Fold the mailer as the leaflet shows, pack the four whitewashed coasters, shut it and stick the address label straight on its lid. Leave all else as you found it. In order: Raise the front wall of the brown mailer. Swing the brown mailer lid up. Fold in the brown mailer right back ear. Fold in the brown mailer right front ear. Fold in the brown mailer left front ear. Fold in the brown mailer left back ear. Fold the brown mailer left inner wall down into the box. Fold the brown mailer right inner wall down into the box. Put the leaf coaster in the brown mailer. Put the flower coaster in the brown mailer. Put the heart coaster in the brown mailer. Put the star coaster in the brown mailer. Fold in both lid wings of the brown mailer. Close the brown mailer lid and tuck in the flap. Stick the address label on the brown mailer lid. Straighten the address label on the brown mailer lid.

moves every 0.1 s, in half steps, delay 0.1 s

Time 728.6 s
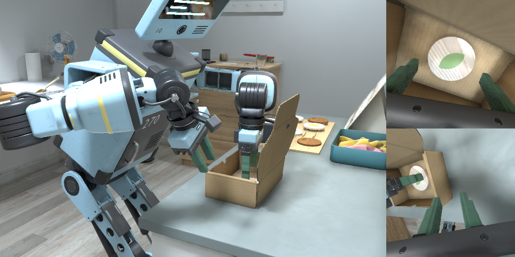C515 R508580462538587532456547424030e412550439 L538597500500600501465501406100e551547575

L517442522500500500504
L529456541500498500500
L538468562499494502500
L547482576499492502500
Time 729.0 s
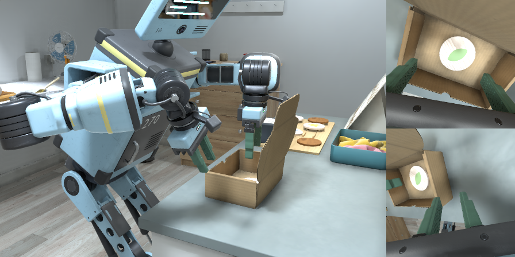C515 R508581462538587532456547424030e412550439 L542585507500600501466501406104e557542584

L553494583502492501500
L553500583502492501500
L551500578500490500500
L549500579500490500500
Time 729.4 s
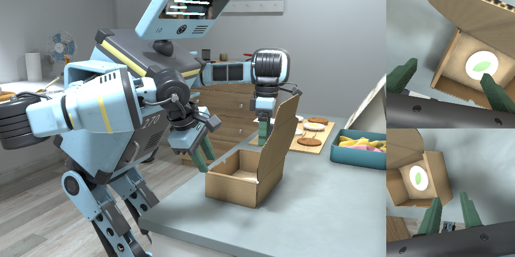C515 R508581462538587532456547424030e412550439 L554583524500600500473500404104e567543602

L549500579502492501500
L549500579502492501500
L549500579502490501500
L550498580502490501500
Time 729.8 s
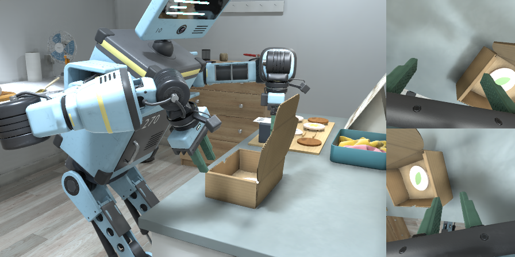C515 R508581462538587532456547424030e412550439 L565583542500600501479500402104e572544619

L551498578500492500500
L549500577500492500500
L549502577500492500500
L550500575502492501500e496498571
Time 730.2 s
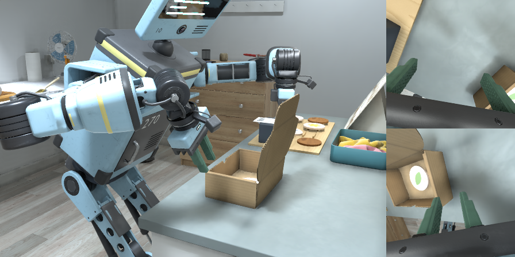C515 R508580462538587532456547424030e412550439 L575583559499600500486500401104e573546636

L549500577502490501500
L553498579501490498500
L554498581501492498500
L552500581500492500500
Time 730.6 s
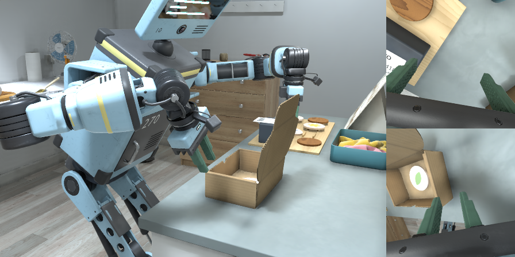C515 R508580462538587532456547424030e412550439 L587583576500600501493501400104e571546651

L549502579500490500500
L547504576502490501500
L550504575502492501500
L552504576500492500500
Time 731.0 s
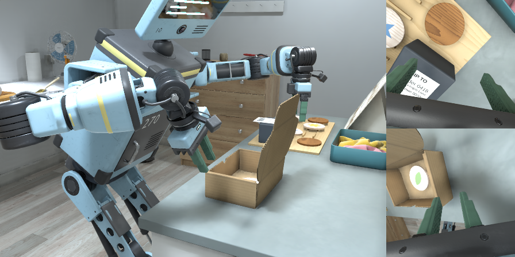C515 R508580462538587532456547424030e412550439 L598583593499600501499501400104e567548663

L551502578500490500500e481496542
L548500581501490498500
L547498583501492498500
L548498581500492500500
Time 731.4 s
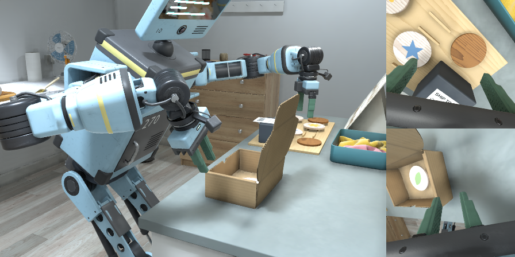C515 R508581462538587532456547424030e412550439 L609584611499600501506501400104e563547671

L548498581500492500500
L548498581500490500500
L549502579501490498500
L552516576503492499500
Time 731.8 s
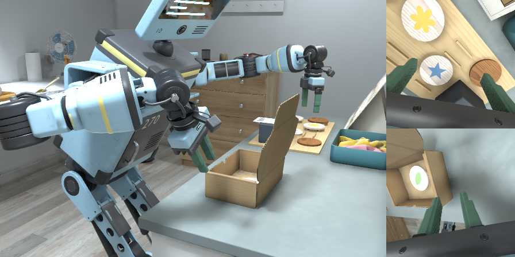C515 R508580462538587532456547424030e412550439 L619583629499600500513500401104e561547675

L550532569502494501500
L540554552
L526566534
L512546518501500498500
